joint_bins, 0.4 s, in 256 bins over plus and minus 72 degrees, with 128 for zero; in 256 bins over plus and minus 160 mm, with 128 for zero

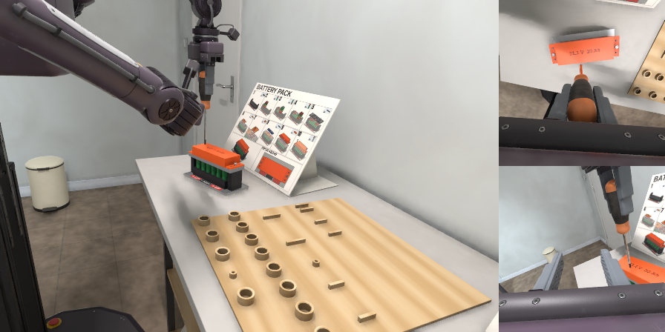R joints 57 78 -94 121 -4 44 65, 362 -80 252, 1 100 -9, 97 -3 -26, 52. L joints 121 14 -114 101 -68 26 14, 451 21 276, 0 0 -100, 31 -95 0, 29. Torso joints 842. Base. Camera 325 -893 389, 26 91 -34, 97 -26 5

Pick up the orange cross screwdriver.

128 128 128 128 128 129 128 120 128 134 128 132 126 126 182 0 128 128 128 128
